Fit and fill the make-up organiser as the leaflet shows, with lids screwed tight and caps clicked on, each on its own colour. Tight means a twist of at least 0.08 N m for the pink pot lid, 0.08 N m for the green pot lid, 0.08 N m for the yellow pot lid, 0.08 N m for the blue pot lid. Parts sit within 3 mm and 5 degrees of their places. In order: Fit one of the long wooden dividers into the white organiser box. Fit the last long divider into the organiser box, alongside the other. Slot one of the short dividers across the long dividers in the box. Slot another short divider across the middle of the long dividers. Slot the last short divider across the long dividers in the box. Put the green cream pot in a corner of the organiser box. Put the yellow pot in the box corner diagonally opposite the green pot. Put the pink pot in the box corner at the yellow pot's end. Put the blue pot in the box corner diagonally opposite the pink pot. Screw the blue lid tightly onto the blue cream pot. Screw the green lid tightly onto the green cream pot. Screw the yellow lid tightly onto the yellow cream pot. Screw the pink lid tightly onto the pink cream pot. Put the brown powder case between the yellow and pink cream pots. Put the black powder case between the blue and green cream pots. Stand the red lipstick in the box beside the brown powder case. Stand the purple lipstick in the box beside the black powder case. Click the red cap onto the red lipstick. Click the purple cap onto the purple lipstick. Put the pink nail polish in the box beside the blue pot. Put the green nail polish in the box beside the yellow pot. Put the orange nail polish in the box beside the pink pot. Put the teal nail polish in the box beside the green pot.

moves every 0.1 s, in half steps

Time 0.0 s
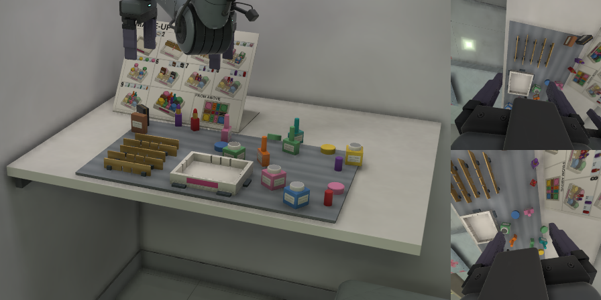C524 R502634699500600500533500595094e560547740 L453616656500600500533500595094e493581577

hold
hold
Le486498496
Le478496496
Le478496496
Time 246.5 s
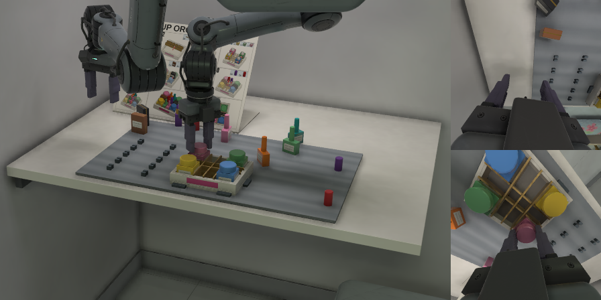C524 R490676652500600500412500452040e559587662 L423660694500600500587500451066e459612611

R500502500500558500500
R499502498500556500500
R499502498500556500500
R500502500500558500500
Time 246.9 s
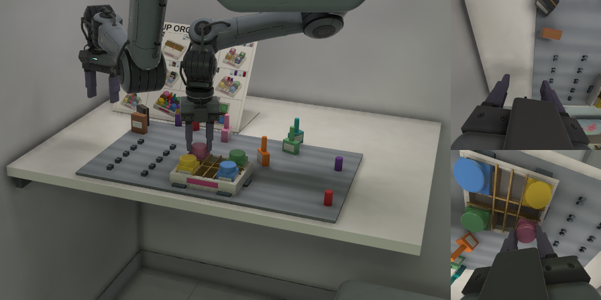C524 R489676652500600501400500494040e561591659 L423660694500600500587500451066e459612611

R500502500500558500500
R500502500500558500500
R499502498500558500500
R499502498500558500500
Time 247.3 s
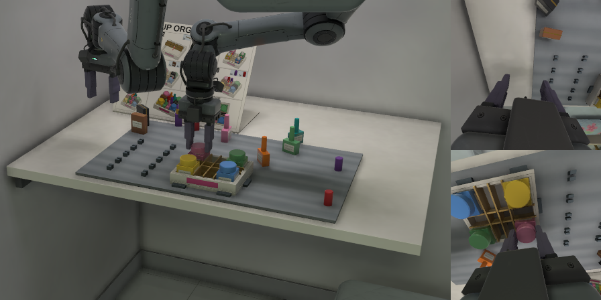C524 R489677652500600501407500538040e562594656 L423660694500600500587500451066e459612611

R499502498500558500500
R500502500500556500500
R500502500500556500500
R499502498500558500500
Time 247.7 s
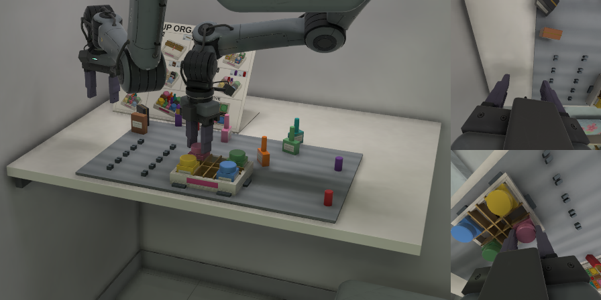C524 R489677652500600501428500569040e563597652 L423660694500600500587500451066e459612611

R499502498500558500500
R499502498500558500500
R499502498500558500500
R499502498500558500500
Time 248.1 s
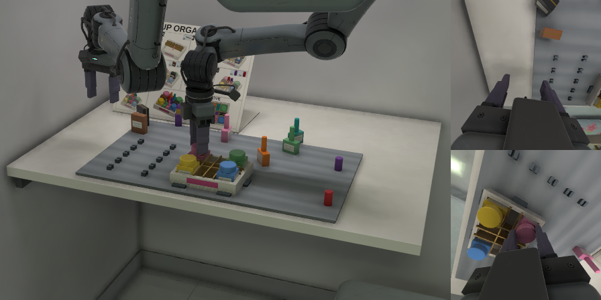C524 R489677652501600501470500595040e563600648 L423660694500600500587500451066e459612611

R499502498500558500500
R499502498500556500500
R499502498500556500500
R499502498498558501500
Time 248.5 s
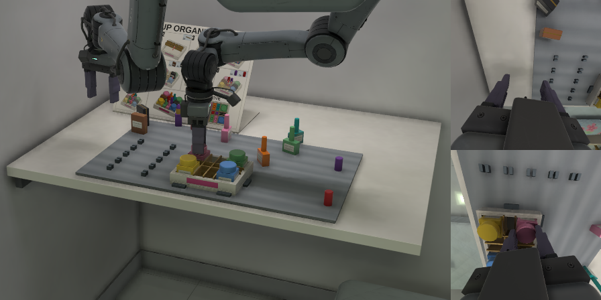C524 R489677652501600500513499599040e563603643 L423660694500600500587500451066e459612611

R499502498498558501500
R499502498500554500500e504510482
R499502498500544500500
R499502498500524500500
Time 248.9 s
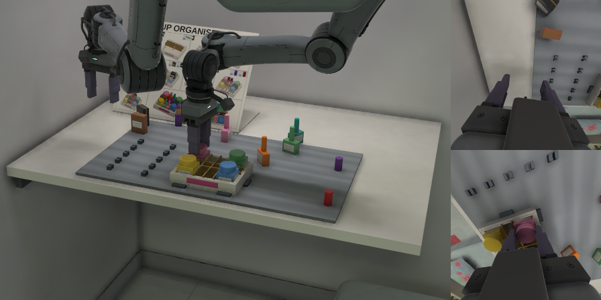C524 R489677652501600500547500588040e564605639 L423660694500600500587500451066e459612611

hold
hold
R500500500500500500500
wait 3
R499500498500500500515
R499500498500500500513
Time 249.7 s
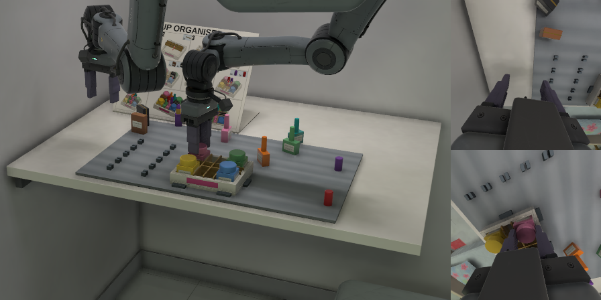C524 R489677652501600500553500585040e564605638 L423660694500600500587500451066e459612611

hold
R500500500
hold
hold
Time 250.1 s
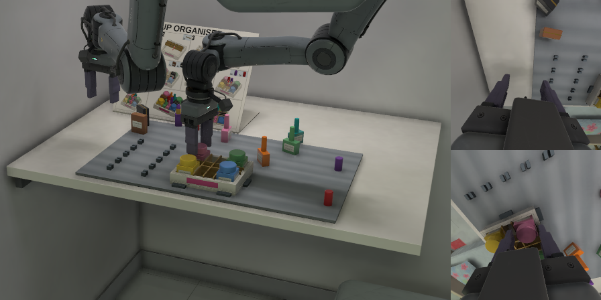C524 R489677652501600500553500585053e564605638 L423660693500600500587500451066e459612611

hold
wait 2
R500500500500488500500
R500502500500474500500
R500502500500456500500
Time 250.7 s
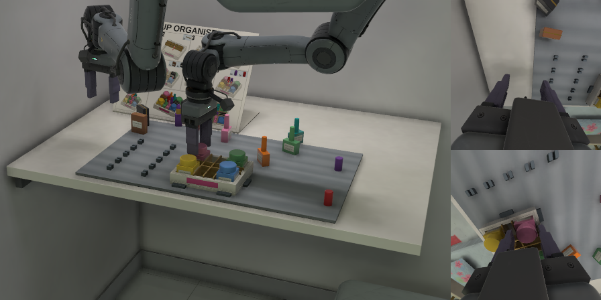C524 R489677652501600500545499589053e564605639 L423660693500600499587500451066e459612611

R500500500500440500500
R500500500500420500500
R500500500498404501500
R500500500498396501500
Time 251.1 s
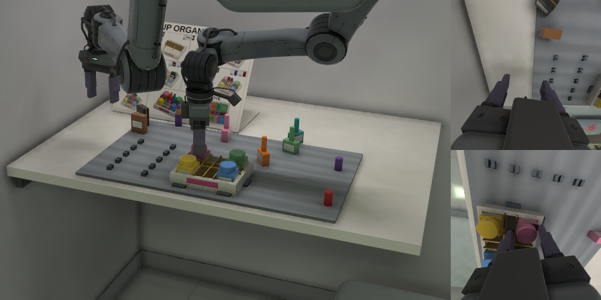C524 R489677652500600500488500599053e564601647 L423660693500600499587500451066e459612611

R500500500500394500500
R500500500500394500500
R500500500500396500500
R500500500500396500500
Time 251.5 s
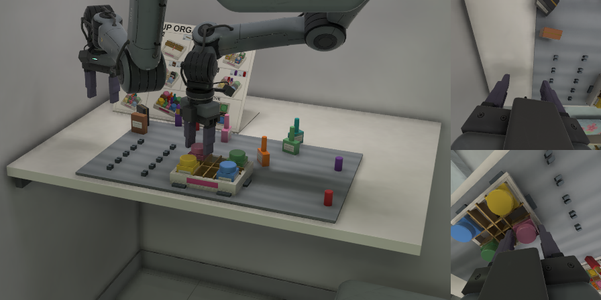C524 R489677652500600501420500560053e562595655 L423660694500600500587500451066e459612611

R500498500500396500500
R498498499500396500500
R498500501500394500500
R500500500500394500500
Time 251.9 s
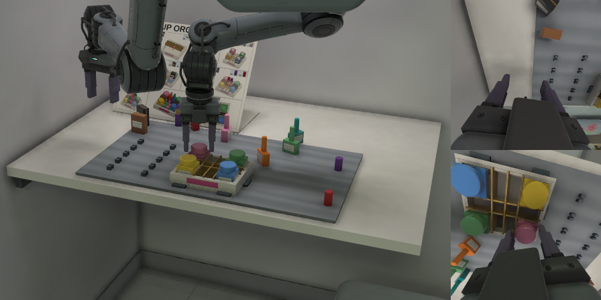C524 R489677651500600501400500495053e560589661 L423660694500600500587500451066e459612611

R502500501500396500500
R501500502500396500500
R500498500500396500500
R499498498500396500500
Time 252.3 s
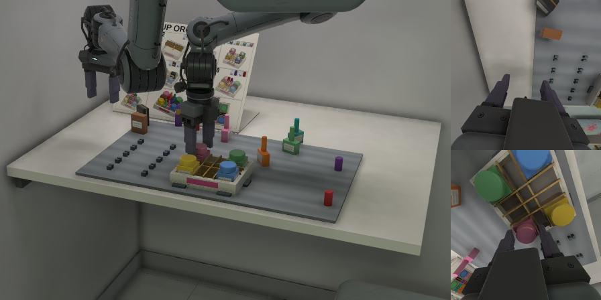C524 R490677652499600501442500419053e557582666 L423660694500600500587500451066e459612611

R500500500500402500500
R501500502500432500500
R500500500500466500500
R499500498498474501500
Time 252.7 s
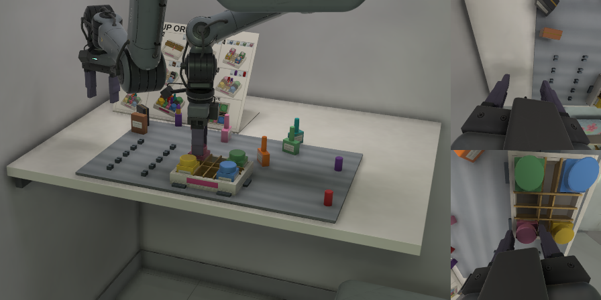C524 R490677652499600501491500400053e555577668 L423660694500600500587500451066e459612611

R499500498498470501500
R501500502500478500500
hold
hold
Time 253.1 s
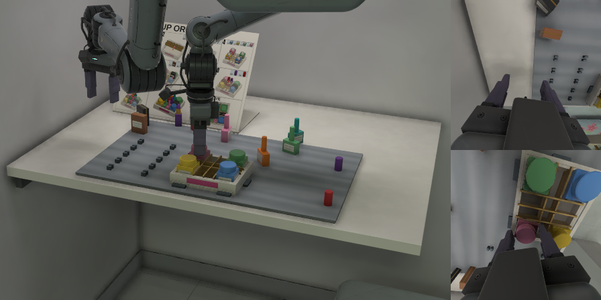C524 R490677652499600500506500400053e554576669 L423660694500600500587500451066e459612611

R500500500500500500492
hold
hold
hold
R500500500500500500492
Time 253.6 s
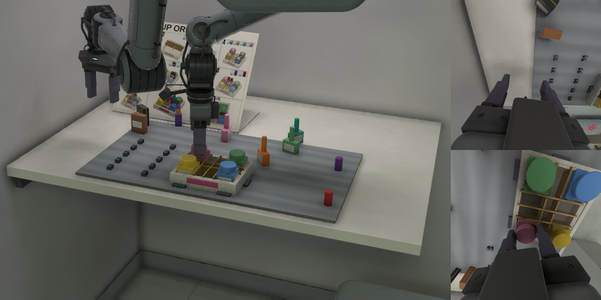C524 R490677652499600500506500400041e554576669 L423660694500600500587500451066e459612611

R500500500500500500492
R500500500500500500492
hold
R500500500500500500492
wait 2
R500500500500504500500
R500502500500510500500
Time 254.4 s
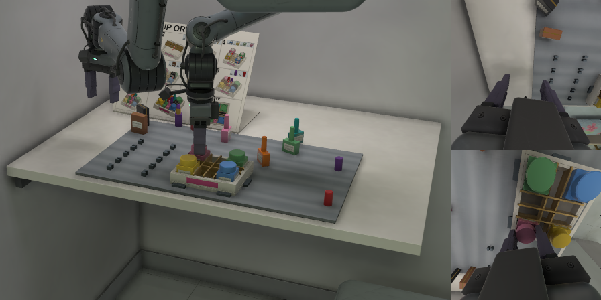C524 R490677652499600500506500400040e554576669 L423660694500600500587500451066e459612611

R500502500500516500500
R500504500500522500500
R500502500500526500500
R500502500500530500500
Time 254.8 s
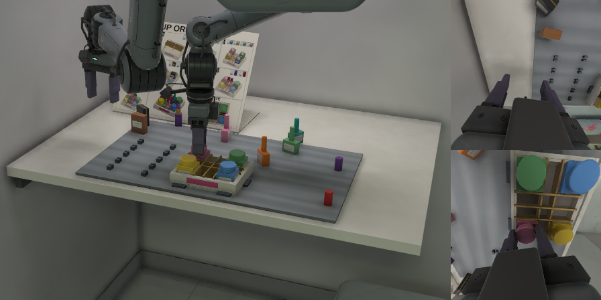C524 R490677652499600500490500401040e555578668 L423660694500600500587500451066e459612611

R500502500500534500500
R500502500500536500500
R500502500500534500500
R500502500500534500500
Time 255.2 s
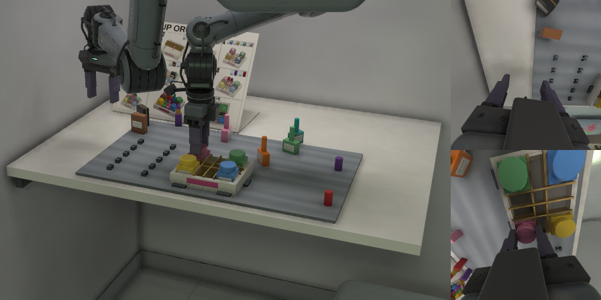C524 R490677652499600500465500406040e556580667 L423660693500600499587500451066e459612611

R500502500500534500500
R500502500500534500500
R500502500500536500500
R500502500500536500500
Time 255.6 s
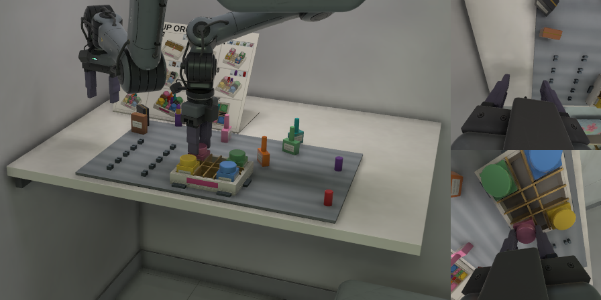C524 R490677652499600500442500419040e557582666 L423660694500600500587500451066e459612611

R500502500500534500500
R500502500500534500500
R500502500500536500500
R500502500500534500500
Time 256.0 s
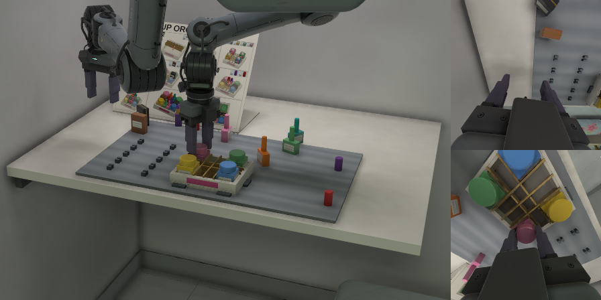C524 R490677652499600501423500436040e558584664 L423660694500600500587500451066e459612611

R500502500500534500500
R500502500500534500500
R500500500500534500500
R500502500500536500500
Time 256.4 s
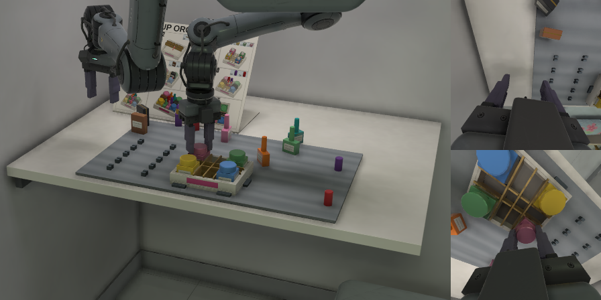C524 R490677652500600501411500455040e559587663 L423660693500600500587500451066e459612611

R500502500500536500500
R500502500500534500500
R500502500500534500500
R500502500500534500500
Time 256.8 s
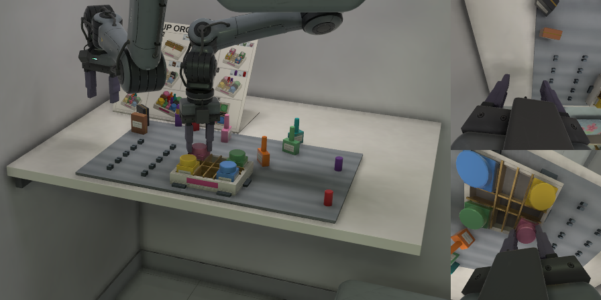C524 R490677652500600501401500483040e560589661 L423660694500600500587500451066e459612611

R500502500500534500500
R500502500498534501500
R500502500498534501500
R500502500500534500500
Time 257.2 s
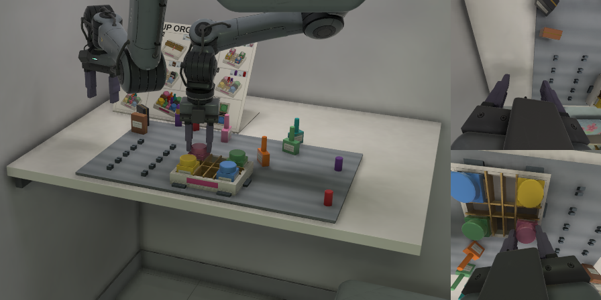C524 R489677652500600500400500509040e561591659 L423660694500600500587500451066e459612611

R500502500500534500500
R500502500500534500500
R500502500500534500500
R500502500500534500500
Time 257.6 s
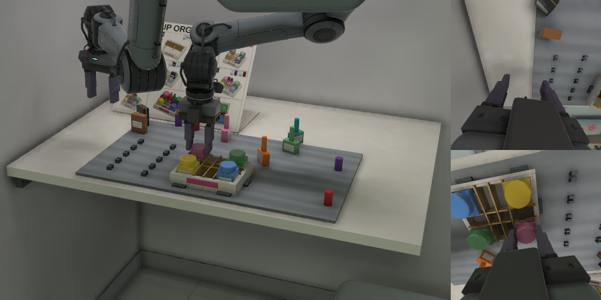C524 R489677652500600500406500534040e561593657 L423660693500600499587500451066e459612611

R500500500500534500500
R500502500500534500500
R500502500500534500500
R500502500500534500500
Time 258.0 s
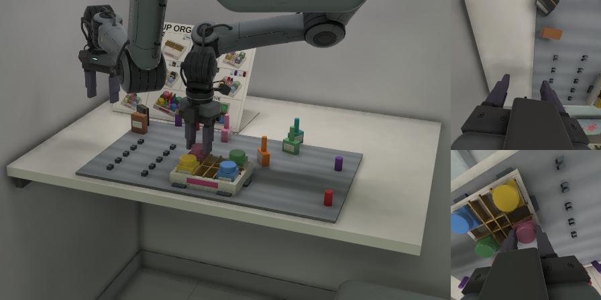C524 R489677652500600500418500557040e562595655 L423660694500600500587500451066e459612611

R500502500500534500500
R500502500500534500500
R500502500500534500500
R500500500500534500500
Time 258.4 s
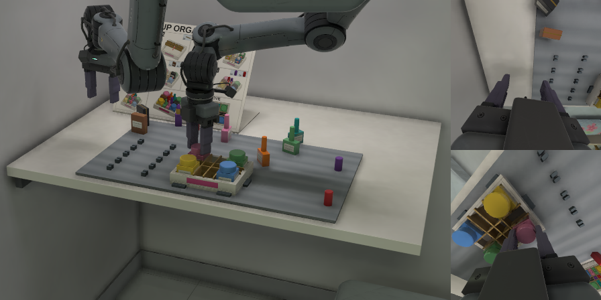C524 R489677652500600500435500576040e562596653 L423660693500600500587500451066e459612611

R500502500500534500500
R500502500500534500500
R500502500500534500500
R500502500500534500500
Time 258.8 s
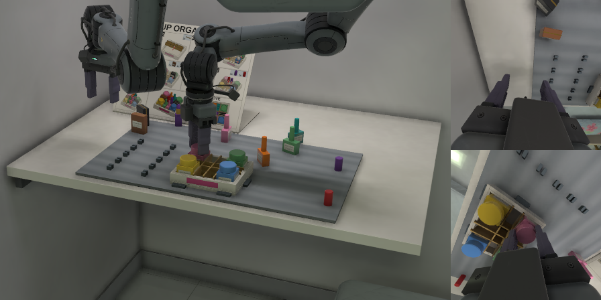C524 R489677652500600500457500590040e563598651 L423660693500600499587500451066e459612611

R500502500500536500500
R500500500500536500500
R500502500500530500500
R500502500500520500500
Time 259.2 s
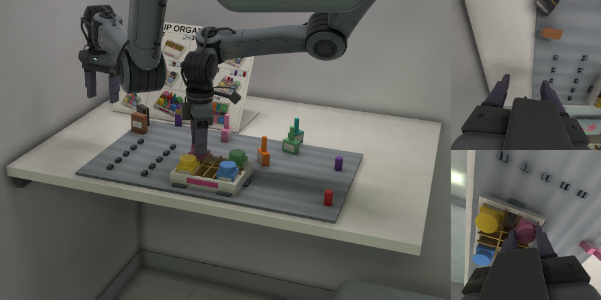C524 R489677652500600500481500598040e563600648 L423660694500600500587500451066e459612611

R500502500500514500500
R500502500500512500500
R500500500500498500500
hold
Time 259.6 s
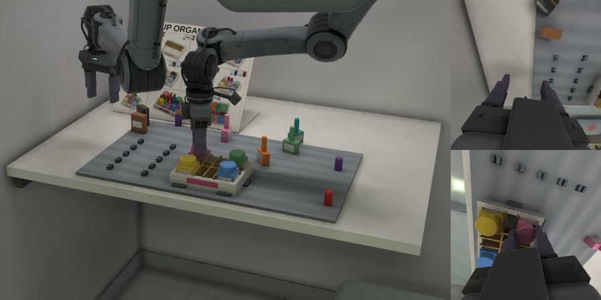C524 R489677652500600500488500599040e563600648 L423660693500600500587500451066e459612611

hold
hold
hold
R500500500500494500500
R500500500500490500500
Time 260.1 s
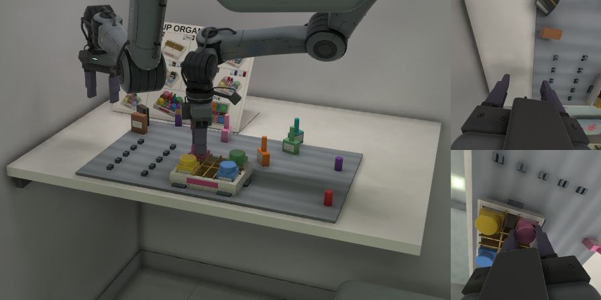C524 R489677652500600500483500599040e563600648 L423660693500600500587500451066e459612611

hold
hold
R500500500500500500516
hold
hold
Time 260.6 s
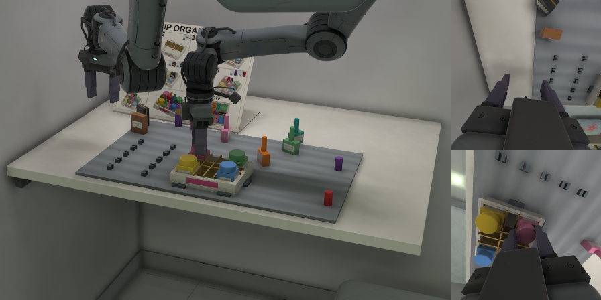C524 R489677652500600500481500598040e563600648 L423660694500600500587500451066e459612611

hold
hold
hold
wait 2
R500488500 L500500500500500500494
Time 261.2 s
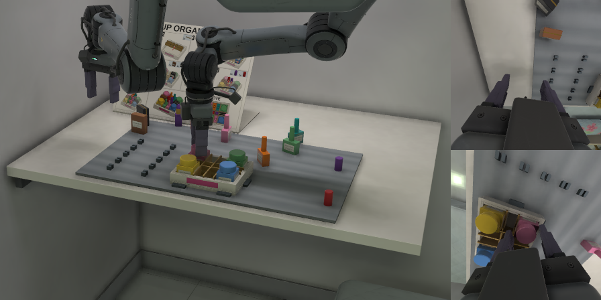C524 R489677652500600500481500598056e563600648 L423660693500600500587500451066e459612611

R498476501501500502500e496492509
R495472497e493458558
R509476496e494440580 L500500500500500500504
R522478496499502496500e500456556
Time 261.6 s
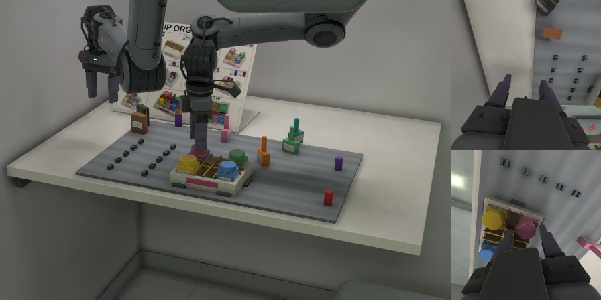C524 R489673651499600501481499598056e562593658 L423660693500600499587500451060e459612611

R521478492e503470534
R530478482498504499500e514470538
R552478472500506500500e533470545
R571486463500510500500e543470545
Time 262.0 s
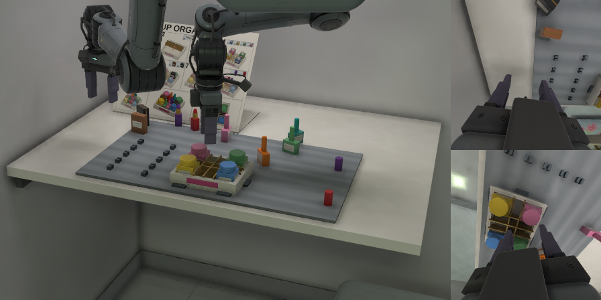C524 R497667648500600501484499599056e566586666 L422660693500600500587500451060e459612611

R577496457499512498500e542468541
R575500455498512499500e534466536 L502500501
R573502456498512501500e526462536 L505502505
R574504458500512500500e519458534 L511504510
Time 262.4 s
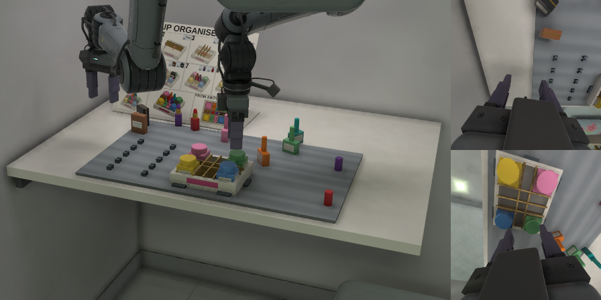C524 R513667638500600501493499600056e574579675 L423660694500600499587500451060e459612611

R576502457499512498500e510456530 L518506514
R576502459498512499500e518472520 L524508519
R576504459498512501500 L531512523
R576504457500512500500 L535512524
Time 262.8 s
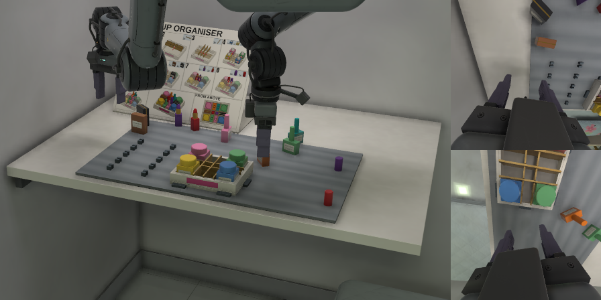C524 R530667629500600500502500600056e579574679 L428662698500600499587500451060e459612613

R575504455500514500500e538516496 L535512524
R571504456500512500500 L531512525
R572504458499512498500 L534512526
R576502457499512498500e561528482 L536512526
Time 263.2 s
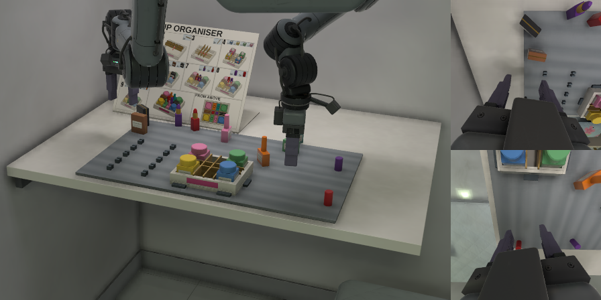C524 R546668619501600500512500599056e588578678 L436664703500600499587500451060e460611616

R576502457500512500500 L535514524500498500500
R576508457500514500500 L532518520
R572514458500516500500e587522471 L525520518
R555524467500514500500e599522461 L516522514
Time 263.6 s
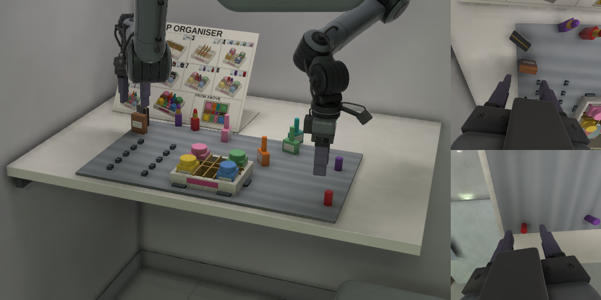C524 R562670610500600500523500597056e604583672 L442668708500600499588500452060e462610620

R533540483500514500500e585514463 L513522509
R513542494500514500500e555508473 L505518505
R502530499500510500500e531504484 L501512504
R496516501
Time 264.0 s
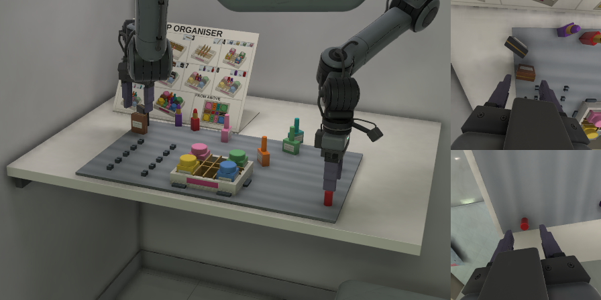C524 R567677608501600500532499595056e617586665 L444672709500600499588500452060e462609621

hold
hold
hold
hold
R500500500 L500502500
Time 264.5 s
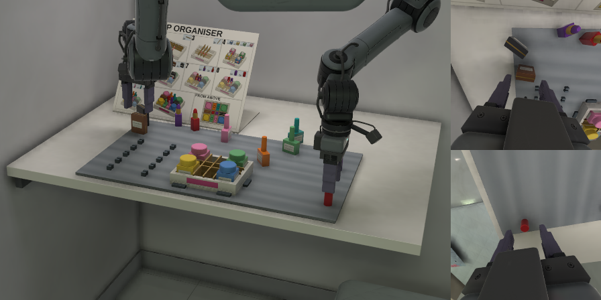C524 R567678608501600500532499595056e617586665 L444672709500600499588500452060e462609621

L499504502
L499508504
L501510504
L502510501
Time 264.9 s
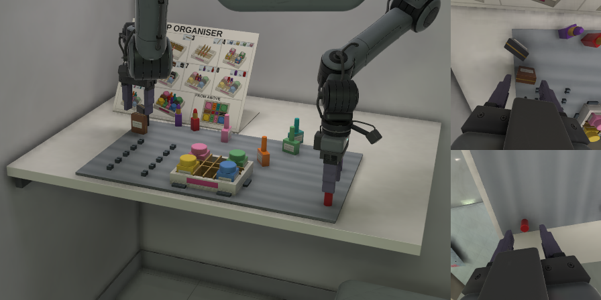C524 R567678608501600500532499595056e617586665 L444674710500600499588500452060e462609622

L502510501
L501512502
L501512502
L500510500
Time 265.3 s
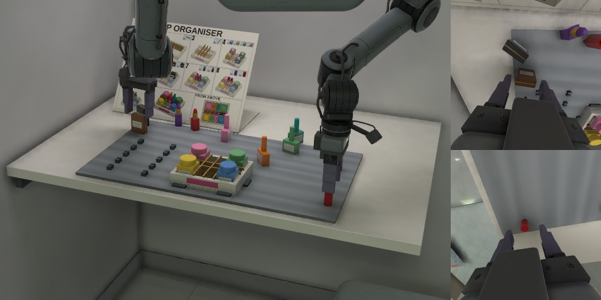C524 R567678608501600500532499595056e617586665 L445676711500600499588500452060e462608623

L500510500
L500512500
L500510500
L500508500
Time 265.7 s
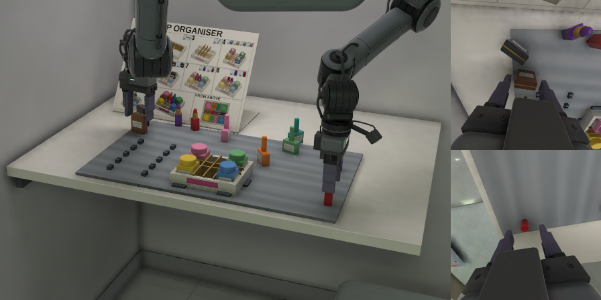C524 R567678608501600500532499595056e617586665 L445679710500600499588500452060e462608623

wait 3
L500500500500500500460
L500500500500500500460
L500500500500500500460
hold
